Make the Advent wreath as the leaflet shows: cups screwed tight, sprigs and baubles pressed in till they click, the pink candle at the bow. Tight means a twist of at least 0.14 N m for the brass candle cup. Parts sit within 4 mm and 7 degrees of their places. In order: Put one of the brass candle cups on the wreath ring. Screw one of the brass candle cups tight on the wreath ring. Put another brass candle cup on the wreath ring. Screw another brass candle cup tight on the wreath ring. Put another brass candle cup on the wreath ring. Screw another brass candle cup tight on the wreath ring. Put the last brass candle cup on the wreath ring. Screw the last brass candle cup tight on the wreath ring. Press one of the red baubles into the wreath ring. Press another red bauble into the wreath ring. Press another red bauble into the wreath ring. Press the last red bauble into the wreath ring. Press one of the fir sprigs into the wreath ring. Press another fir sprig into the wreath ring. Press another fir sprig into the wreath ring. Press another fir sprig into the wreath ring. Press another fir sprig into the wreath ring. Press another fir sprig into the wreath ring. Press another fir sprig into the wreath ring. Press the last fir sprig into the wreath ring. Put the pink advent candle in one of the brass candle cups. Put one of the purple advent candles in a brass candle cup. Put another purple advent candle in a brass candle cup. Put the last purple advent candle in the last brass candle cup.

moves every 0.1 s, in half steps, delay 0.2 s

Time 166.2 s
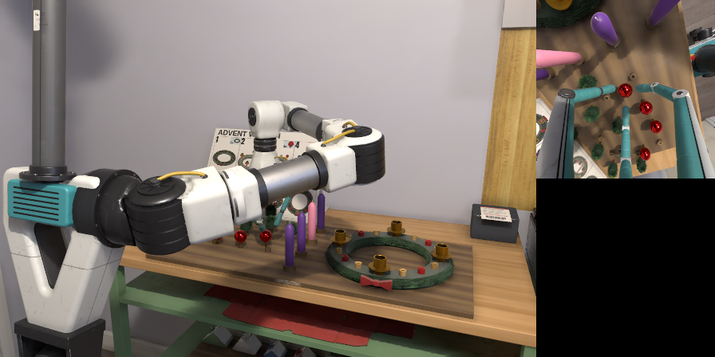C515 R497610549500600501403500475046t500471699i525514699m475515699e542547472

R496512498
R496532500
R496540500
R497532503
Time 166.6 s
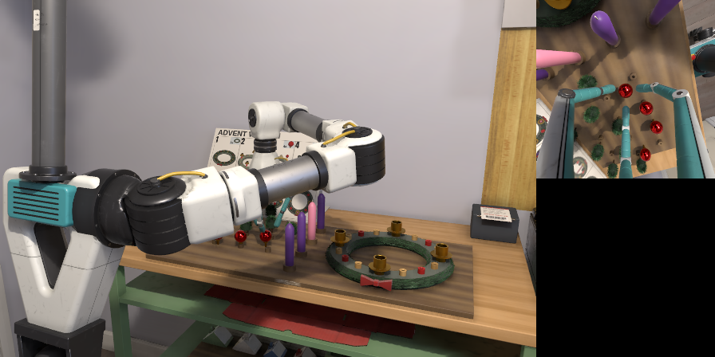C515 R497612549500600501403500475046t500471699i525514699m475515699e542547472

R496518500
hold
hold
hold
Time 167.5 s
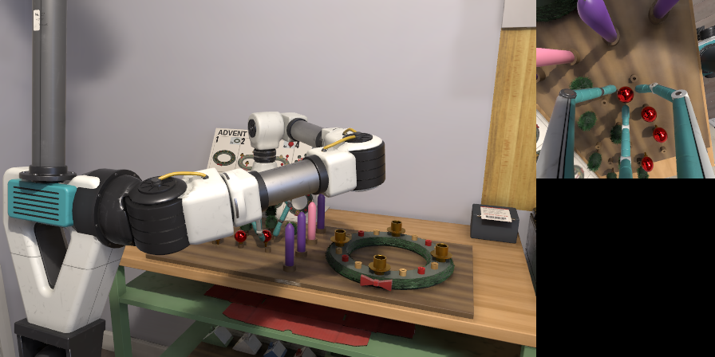C515 R497618549500600501403500475039t500474699i522513699m478513699e542550473

Rt500504501i497498501m503498501
Rm503498500
Rt500506498i493496498m507496498
Rt500512495i484491494m516491494
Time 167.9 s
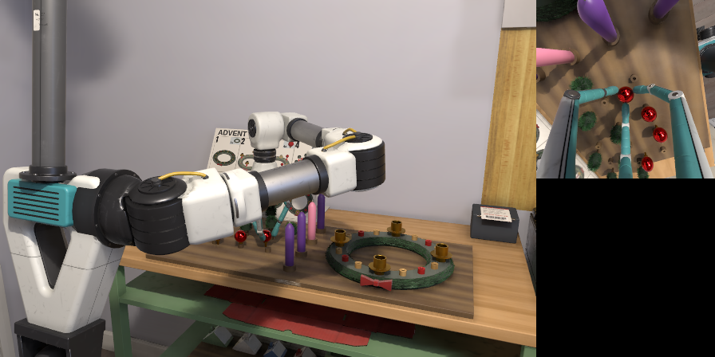C515 R497618549500600501403500475031t500478700i519511700m481511700e542550473

Rt500518493i477487490m522487491
Rt500518494i476486490m524486490
Ri476485490
hold
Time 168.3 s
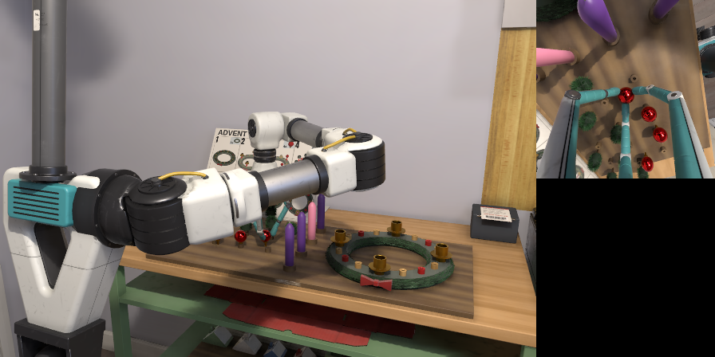C515 R497618549500600501403500475026t500482698i517511699m483510699e542550473

hold
R498474499
R498448499499500502500
R503410499500500504500
R509384493
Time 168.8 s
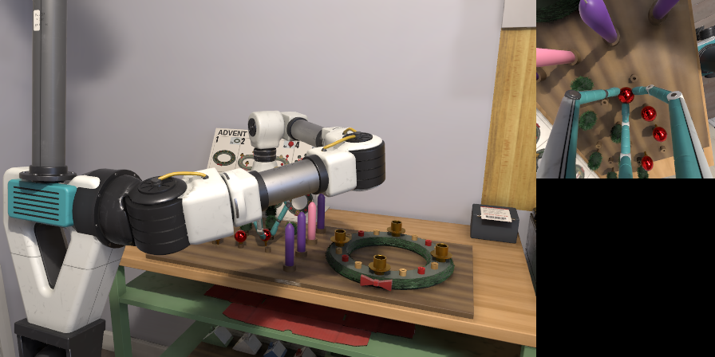C515 R497616549500600501403500475026t500482698i517510699m483510699e542550473

R531368482500500504500
R551366469498500504500m524487490e507458462
R578384456e514468443
R598410445499500502500e522482429
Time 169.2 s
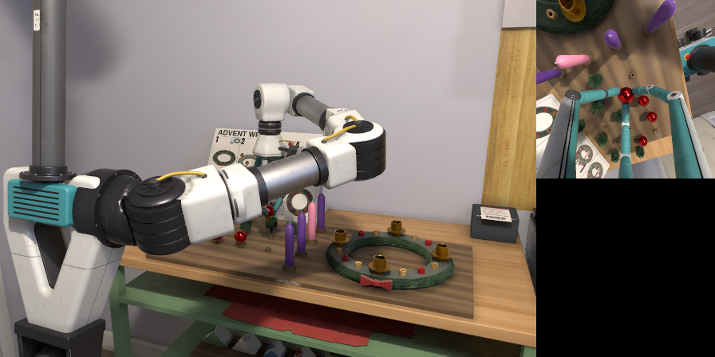C515 R500597548497600501403497474026t500482698i517510699m483510699e542544471

R613444434e528498414
R623470427
R626492424
R626506424
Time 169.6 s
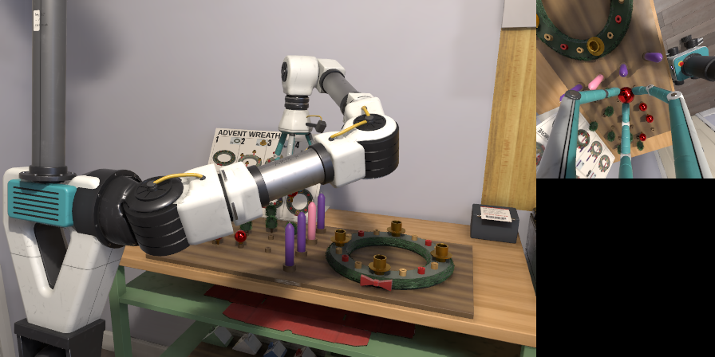C515 R517582538495600501403496475026t500482698i517510699m483510699e545540460

R625518426
R625528426
R623536427
R622542428
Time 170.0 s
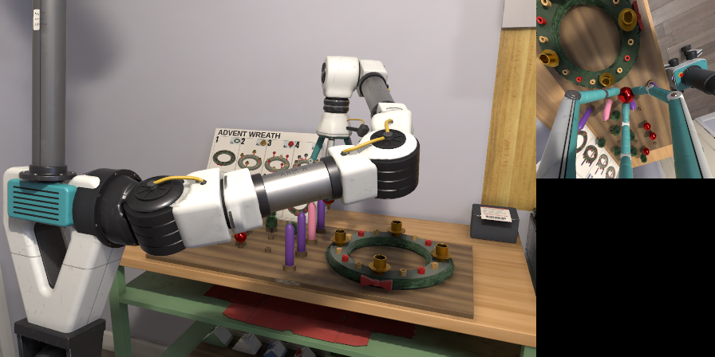C515 R539584525495600501403495474026t500482698i517510699m483510699e549544444

R619544430
R621546430
R619544430
R615546428
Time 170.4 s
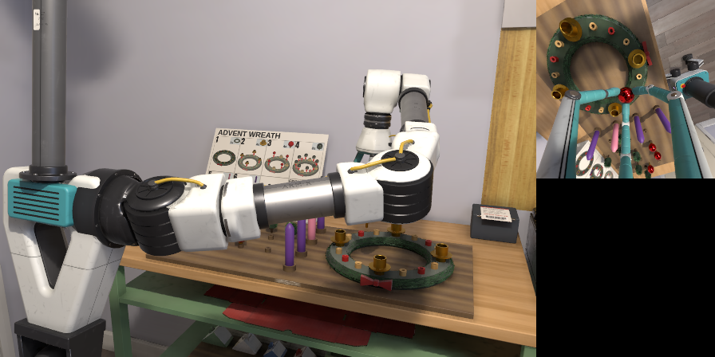C515 R561592512495600501403495475026t500482698i517510699m483510699e551550431

R604546434
R590546444t500516496i476485490m524488491
R563544463
R536540480
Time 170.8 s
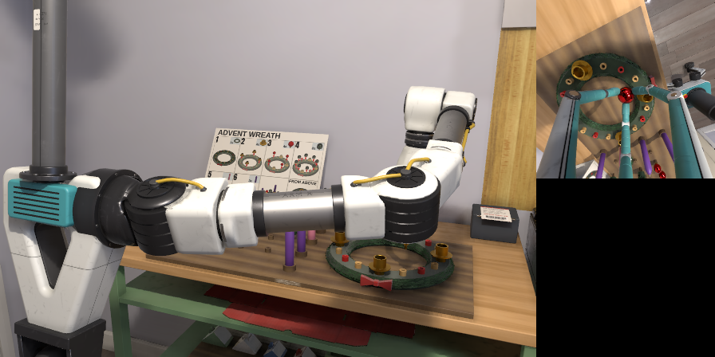C515 R580600500495600501403495475026t500482698i517510699m483510699e551555422

R514526493
hold
hold
hold
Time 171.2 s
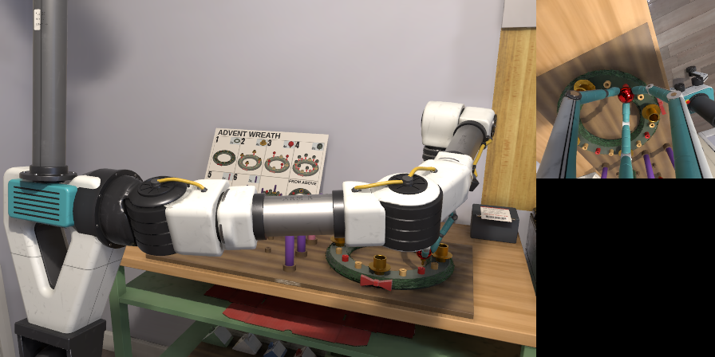C515 R587607496495600501403495475026t500481699i518509699m484510699e550557420

Rt500516495i474486490m523487491
hold
R496496500
R496494500
hold
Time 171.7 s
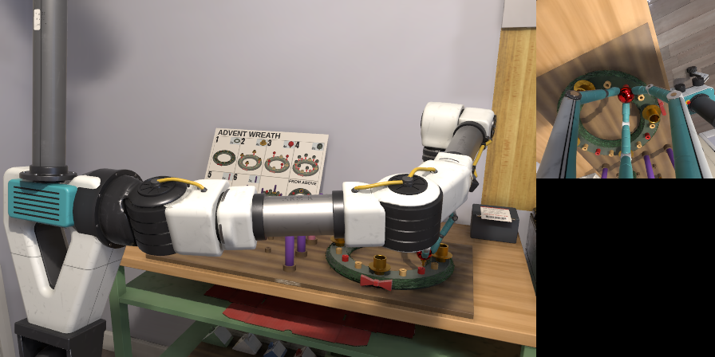C515 R587607496496600501403496475026t500481699i517510699m484510699e550557419

hold
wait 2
R496500498
R494502500
R494506500
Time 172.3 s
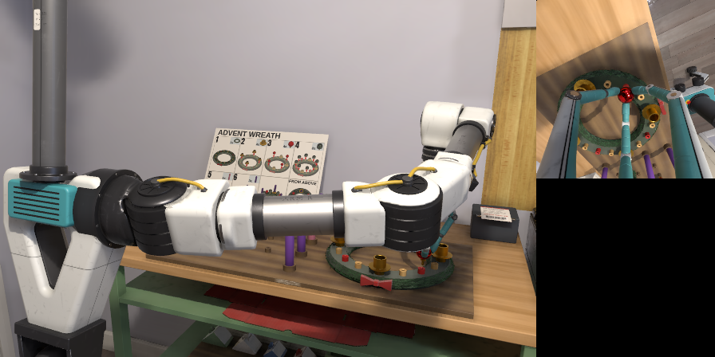C515 R587607497496600501403496475025t500481699i517510699m484510699e550557420

R496508500
R496510498
R496512498
R496512498
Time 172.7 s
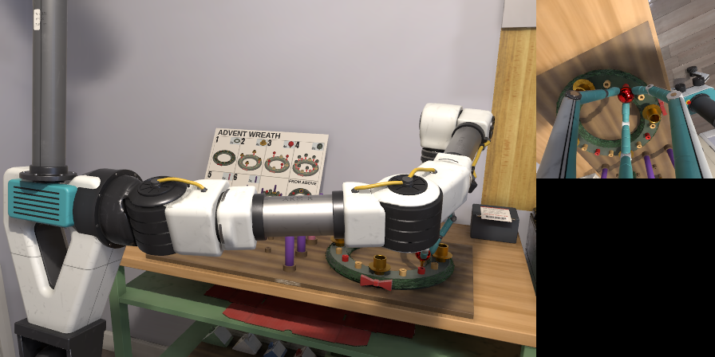C515 R587608497496600501403496475025t500481699i517510699m484510699e550557419

R496510498
R498510499
R496510498
R496510498
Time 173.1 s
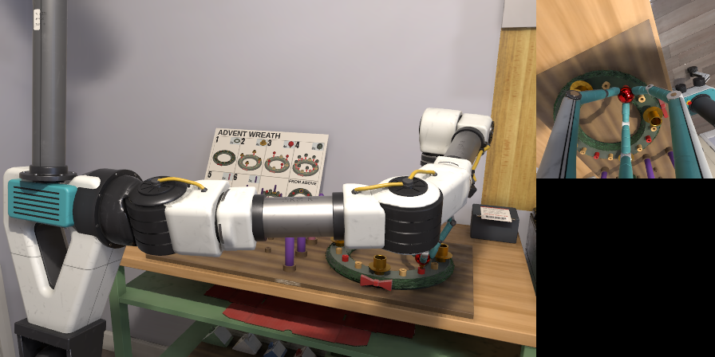C515 R587610497496600500403496475025t500481699i517510699m484510699e550558419

R496510498
R498498499
hold
hold
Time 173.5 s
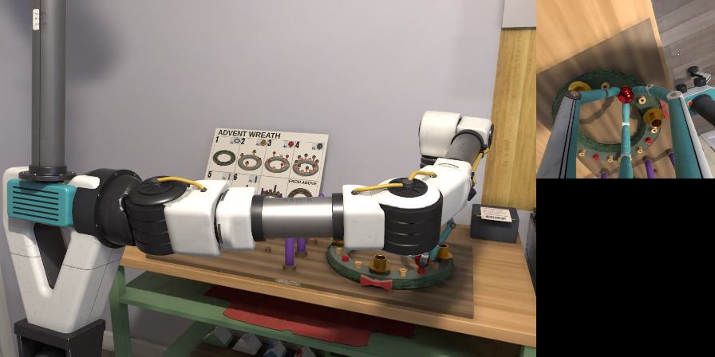C515 R587612497496600501403496475026t500481699i517510699m484510699e550558418

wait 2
Ri474486489m523486491
Rt500514496i477488491m520487492
R497498501t500506498i489494496m509494497
Rt500499500i501500500m500501500
Ri501500500m499501500
Rt500498500i501500500m499501500
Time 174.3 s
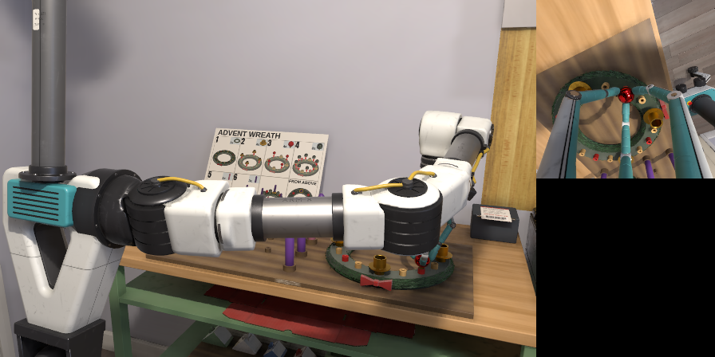C515 R587612497496600501403496475027t500481699i518510699m483510699e550558419

R496496498t500498500i501500500m498500500
Rt500496500i502501500m497501500
Rt500493500i506504500m493503500
Rt500493500
hold
Ri501500500
